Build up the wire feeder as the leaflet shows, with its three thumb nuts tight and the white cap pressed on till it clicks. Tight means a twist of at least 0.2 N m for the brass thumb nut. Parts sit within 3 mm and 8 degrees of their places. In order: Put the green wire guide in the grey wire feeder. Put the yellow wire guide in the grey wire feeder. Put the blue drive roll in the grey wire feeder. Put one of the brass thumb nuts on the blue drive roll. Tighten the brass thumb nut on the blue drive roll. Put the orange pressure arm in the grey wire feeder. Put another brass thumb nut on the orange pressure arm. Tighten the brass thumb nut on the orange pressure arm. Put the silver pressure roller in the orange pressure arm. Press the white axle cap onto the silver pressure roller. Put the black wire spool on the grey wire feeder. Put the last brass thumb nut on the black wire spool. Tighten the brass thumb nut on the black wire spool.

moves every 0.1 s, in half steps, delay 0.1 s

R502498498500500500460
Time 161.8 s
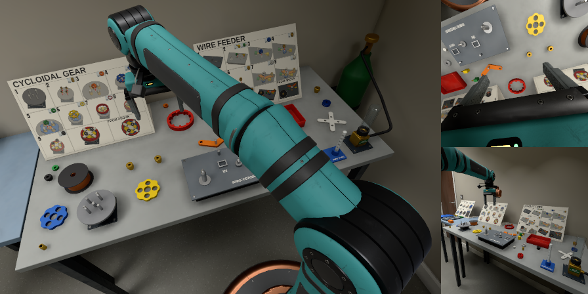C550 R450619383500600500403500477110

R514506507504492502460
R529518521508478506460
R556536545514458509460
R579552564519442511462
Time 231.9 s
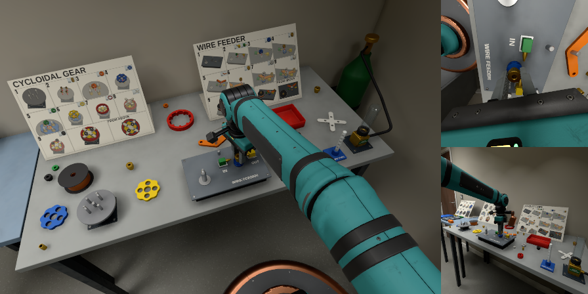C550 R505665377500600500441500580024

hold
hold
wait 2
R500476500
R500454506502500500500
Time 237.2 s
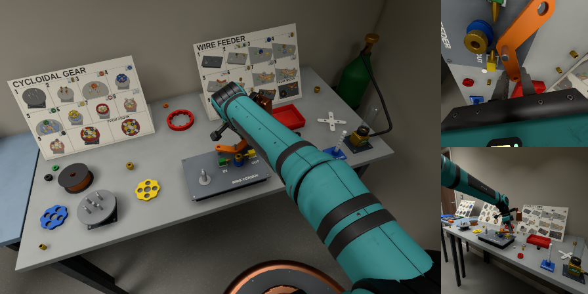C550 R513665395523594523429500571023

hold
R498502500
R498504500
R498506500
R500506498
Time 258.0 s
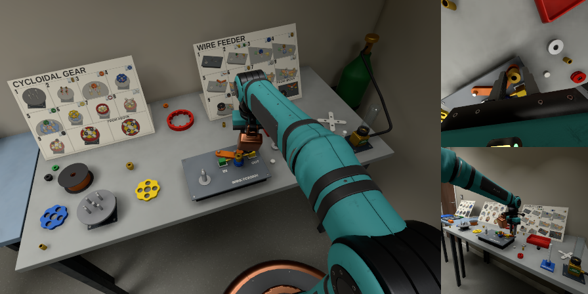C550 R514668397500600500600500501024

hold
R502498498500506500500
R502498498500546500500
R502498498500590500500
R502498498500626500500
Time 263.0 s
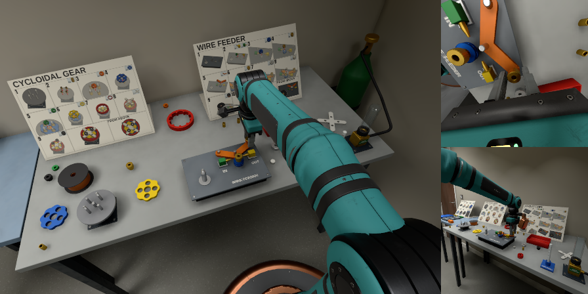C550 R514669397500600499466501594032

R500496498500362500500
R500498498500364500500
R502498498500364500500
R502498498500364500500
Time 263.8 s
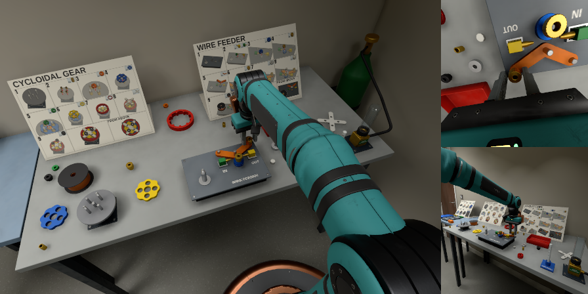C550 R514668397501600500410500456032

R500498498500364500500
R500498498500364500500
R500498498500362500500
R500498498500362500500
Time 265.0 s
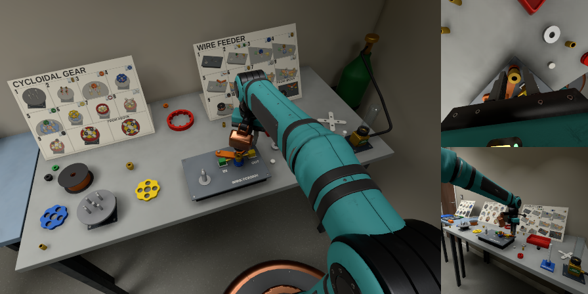C550 R514668397500600500600500490032

hold
hold
hold
R500498498500500500468
hold
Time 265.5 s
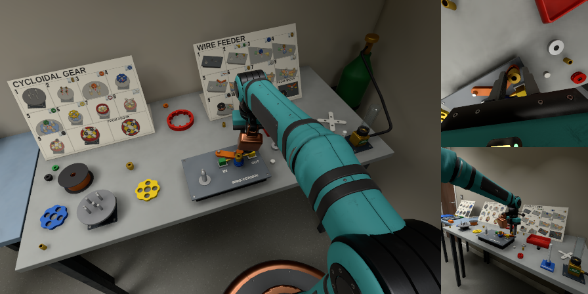C550 R514668397500600500600500501032

hold
hold
R502498498500526500500
R502498498500570500500
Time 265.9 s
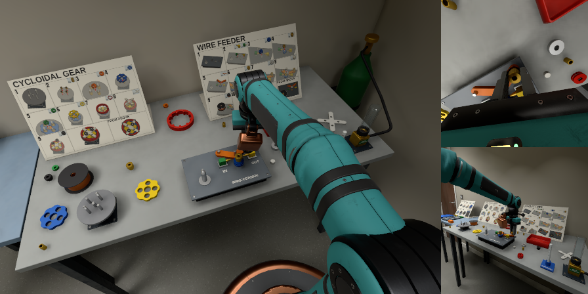C550 R514668397500600500600500501024

R502498498500612500500
R502498498500632500500
R502498498500638500500
R500498498500638500500
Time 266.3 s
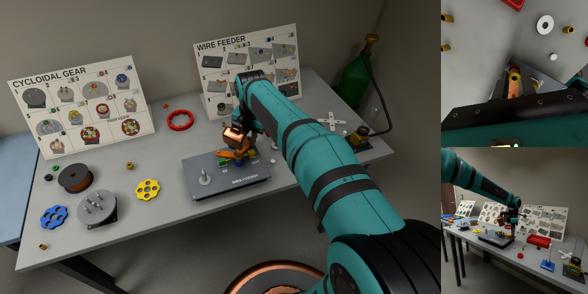C550 R514668397500600500581500441024

R500498498500638500500
R500498498500638500500
R500498498500636500500
R500498498500636498500
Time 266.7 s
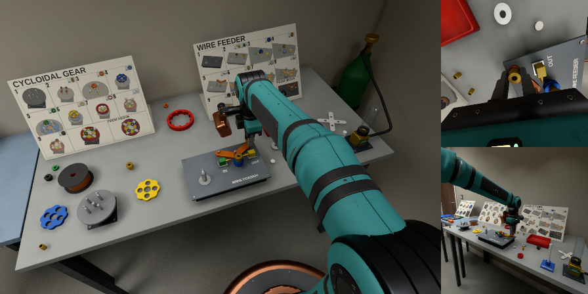C550 R514668397500600500510500401024

R500498500500636498500
R500498500500638500500
R500498500500638500500
R500498500502638500500
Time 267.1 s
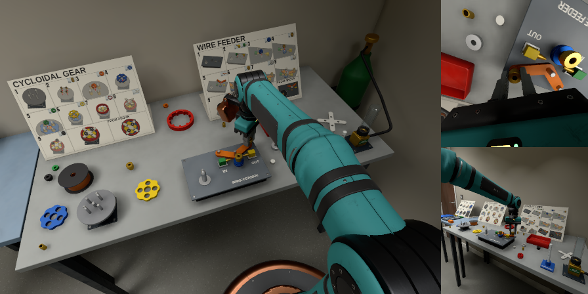C550 R514669397500600500433500426024

R500498500502636500500
R502498500500638500500
R502498500500638500500
R502498500500638498500
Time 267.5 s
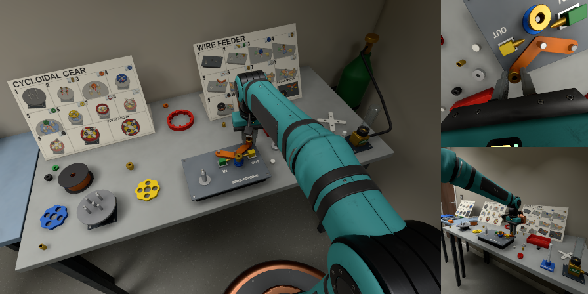C550 R514669397500600500400500500024

R502498500500636498500
R502498500500636498500
R502498500500636498500
R502498500500638498500
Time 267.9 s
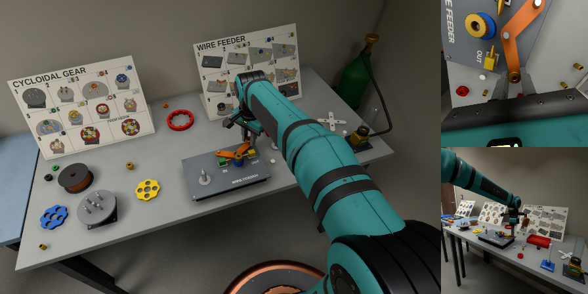C550 R514669397500600500441500581024

R502498500500638498500
R502498500500638498500
R502498500500636498500
R502498500500636500500
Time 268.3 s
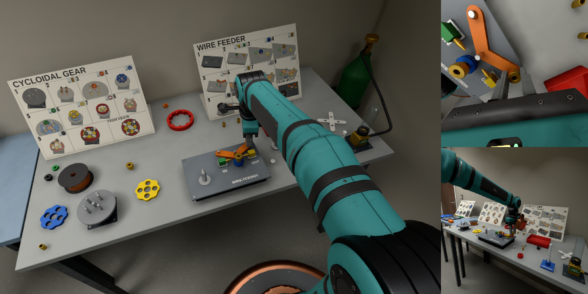C550 R514669397500600500510500599024

R502498498500636500500
R502498498500638500500
R502498498500612500500
R502498498500568500500
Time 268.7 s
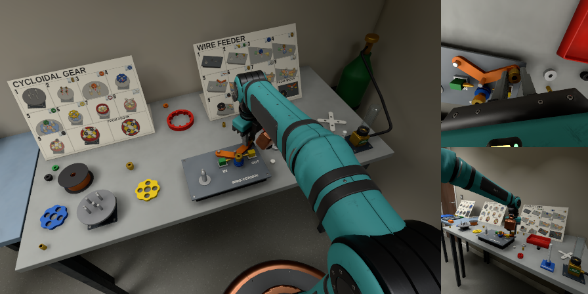C550 R514669397500600500585500553024

hold
hold
R502498498500500500500
hold
R502498498500500500510
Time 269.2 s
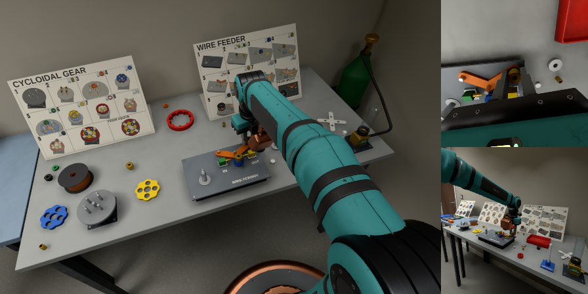C550 R514669397500600500591500542024

R502498498500498500508
hold
hold
R500498498500476500500
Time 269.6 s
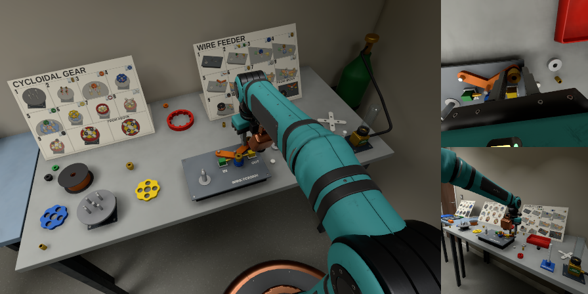C550 R514669397500600500590500543032

R500498498500432500500
R500498498500390500500
R500498498500368500500
R500498498500362500500
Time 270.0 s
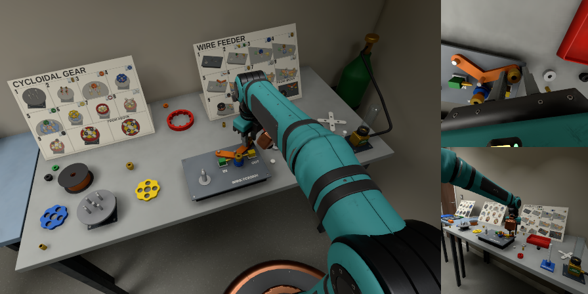C550 R514669397500600500556500583032

R500498498500362500500
R500498498500362500500
R500498498500362500500
R500496498502362500500
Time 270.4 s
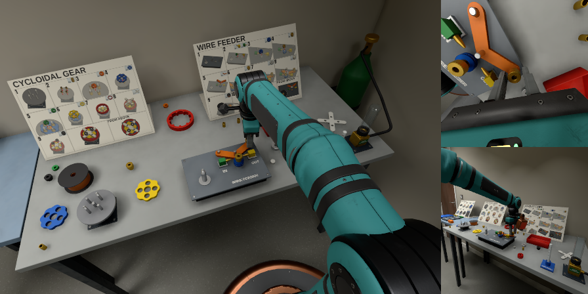C550 R514669397500600499486501599032

R500496498502364500500
R502498498502364500500
R502498498500364500500
R500498500500362500500
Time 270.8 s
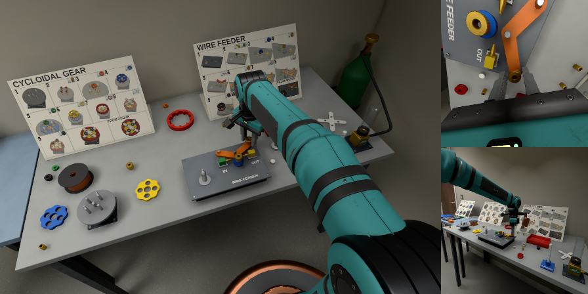C550 R514669397500600500417500556032

R500498498500362500500
R500498498500362500500
R502498498500364500500
R500498498500364502500
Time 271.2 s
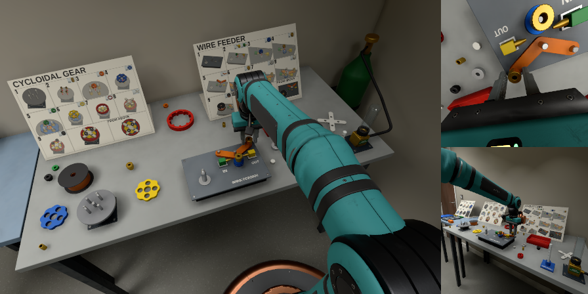C550 R514669397501600500403501476032

R500498498500364502500
R500498498500362500500
R500498498500362500500
R500498500500364500500
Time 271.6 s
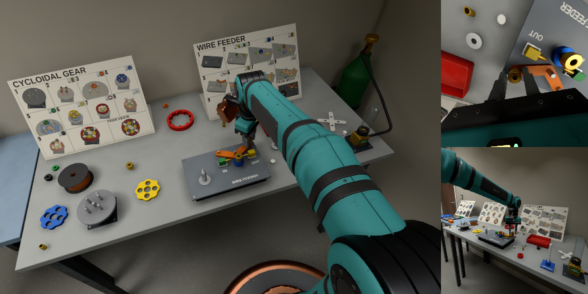C550 R514669397500600500463500407032

R500498498500364500500
R502498500500364500500
R500498498500362500500
R500498498498362500500
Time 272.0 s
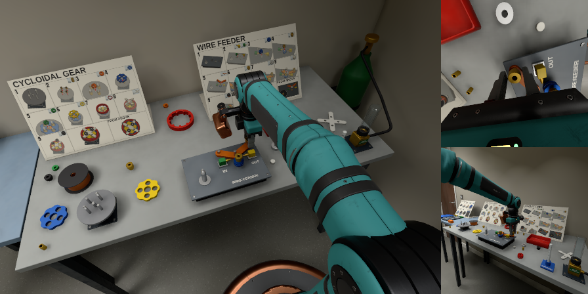C550 R514669397500600501534500406032

R500496498498362500500
R500496498498364500500
R502498500500364500500
R500498498500388500500
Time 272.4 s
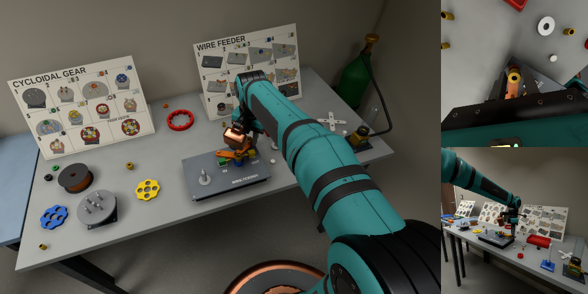C550 R514669397500600500593500462032

R500498498500432500500
R500498498
hold
hold
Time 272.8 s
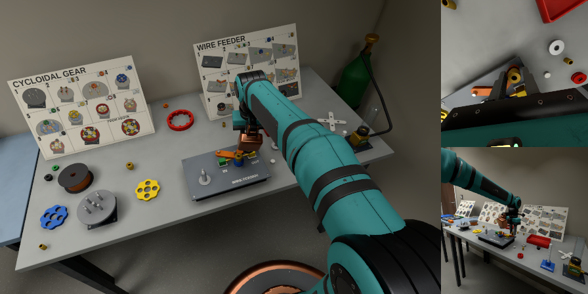C550 R514669397500600500600500502032

hold
R500498498500500500468
hold
hold
hold
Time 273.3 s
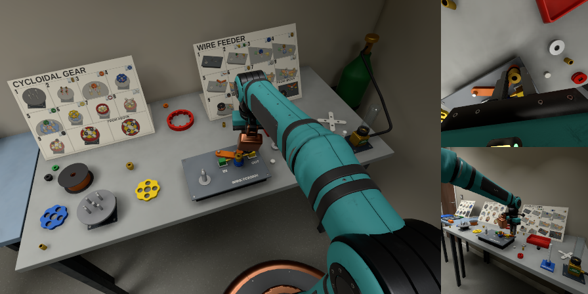C550 R514669397500600500600500502024

R502498498500526500500
R502498498500570500500
R502498498500612500500
R502498498500632500500
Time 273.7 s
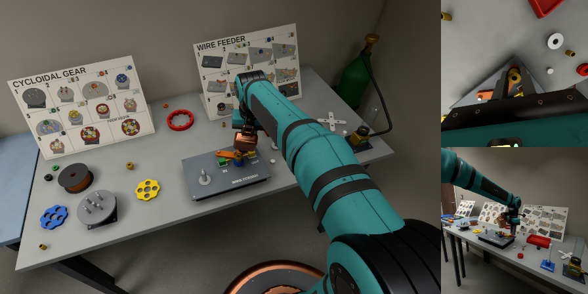C550 R514669397500600500598500478024

R502498498500638500500
R502498498500638498500
R500498498500638498500
R500498498500638498500
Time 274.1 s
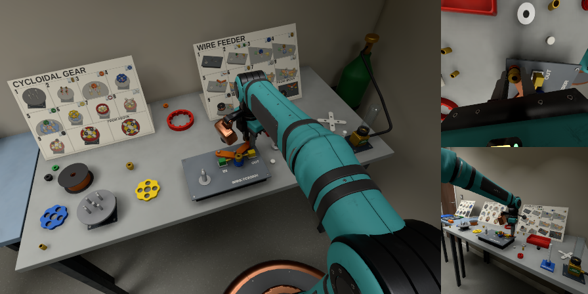C550 R514669397500600500550500413024

R500498498502638500500
R500498500502636500500
R500498500502636500500
R500498500502636500500
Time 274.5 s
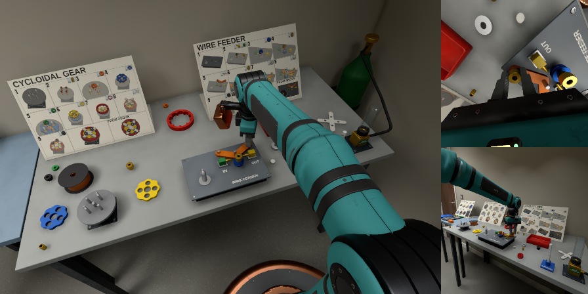C550 R514669397500600500469500405024

R500498500502638500500
R500498500502638500500
R502498500502638500500
R502498500500638498500
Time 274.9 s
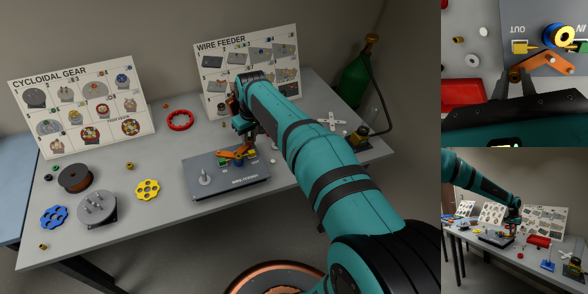C550 R514669397500600500405500469024

R502498500500636498500
R502498500500636498500
R502498500502636498500
R502498500502638498500
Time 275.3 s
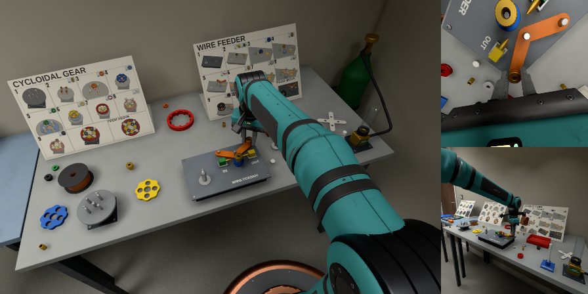C550 R514669397500600499408500540024

R502498500500638498500
R502498500500638500500
R502498500500636500500
R502498500500636498500
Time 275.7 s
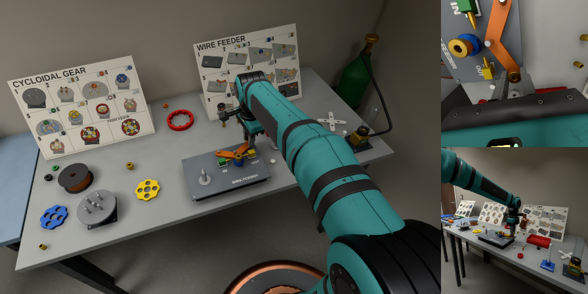C550 R514669397500600500469500595024

R502498500500636498500
R502498500500638500500
R502498500500638500500
R502498500500638500500
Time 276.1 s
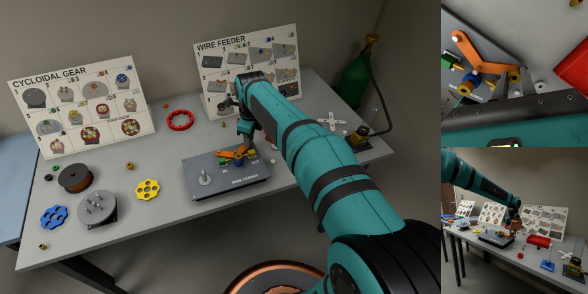C550 R514669397500600500550500587024

R502498500500612500500
R502498500500568500500
hold
hold
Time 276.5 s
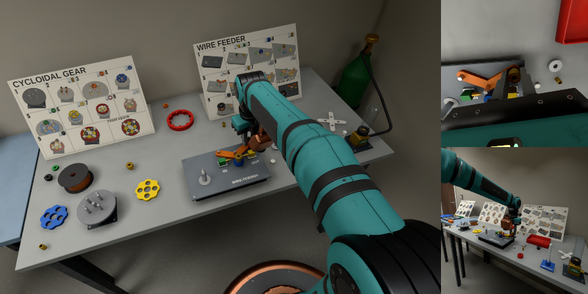C550 R514669397500600500590500543024

hold
R502498500500498500510
R502498500500498500508
hold
